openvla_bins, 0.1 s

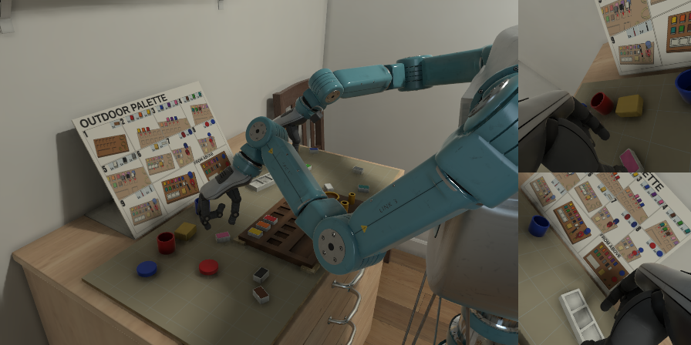R 60 -49 1076, -1 89 46, -93 -17 32, 28, tips 15 17 124, 15 76 125, 6 44 74. L -88 109 871, 0 89 45, 94 -16 31, 24, tips 15 -20 124, 15 -74 126, 6 -43 75. Base. Camera 554, 0 -89 -45

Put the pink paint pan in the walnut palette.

144 121 133 128 124 127 75 128 128 128 128 128 128 128 128 128 128 128 128 128 128 129 64 128 128 128 128 128 128 128 128 128 128 128 128
